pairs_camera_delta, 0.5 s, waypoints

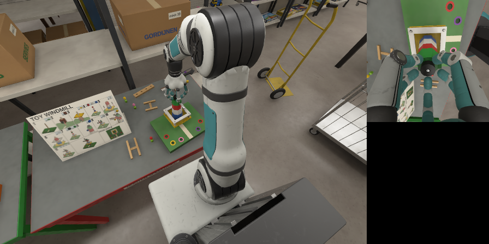R -39 -143 827, 0 55 83, -36 78 -51, 40, tips 0 -28 147, 26 -9 147, 16 22 147, -16 23 147, -26 -8 147. Base. Camera 888, 0 -55 -83

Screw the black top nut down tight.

position x=+0 y=+1 z=+1 rotation rx=+0.0 ry=-13.4 rz=-20.4 grip=-14 thumb thumb_x=+0 thumb_y=+9 thumb_z=+0 index index_x=-7 index_y=+3 index_z=+0 middle middle_x=-4 middle_y=-6 middle_z=+0 ring ring_x=+4 ring_y=-5 ring_z=+0 little little_x=+8 little_y=+3 little_z=+0 | base forward=+0 left=+0 turn_left=+0.0
